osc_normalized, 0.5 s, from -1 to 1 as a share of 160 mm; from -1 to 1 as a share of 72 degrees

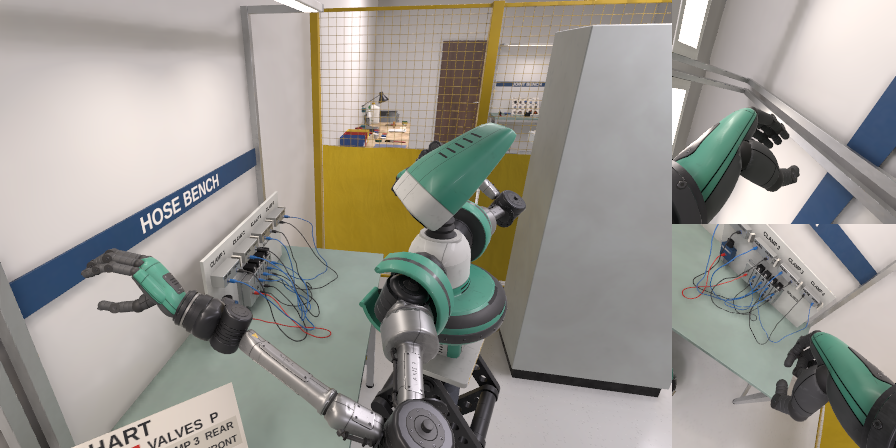R 293 -482 382, 0 0 -100, 90 43 0, 10, tips 17 29 106, 17 65 108, 7 43 74, -10 40 66, -22 39 59. L 395 611 543, 78 62 -14, -33 21 -92, 42, tips 15 -18 124, 21 -75 125, 4 -75 125, -13 -76 122, -27 -77 110. Base. Camera -209 865 886, 48 -78 -40, -85 -52 -1

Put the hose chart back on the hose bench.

[0.000, 0.000, 0.000, 0.000, 0.000, 0.000, 0.78, 0.000, 0.000, 0.000, 0.000, 0.000, 0.000, 0.000, 0.000, 0.000, 0.000, 0.000, 0.000, 0.000, 0.000, 0.000, 0.067, 0.061, -0.097, -0.140, 0.255, 0.288, 0.12, 0.000, 0.000, 0.000, 0.000, 0.000, 0.000, 0.000, 0.000, 0.000, 0.000, 0.000, 0.000, 0.000, 0.000, 0.000, 0.000, 0.000, 0.000]
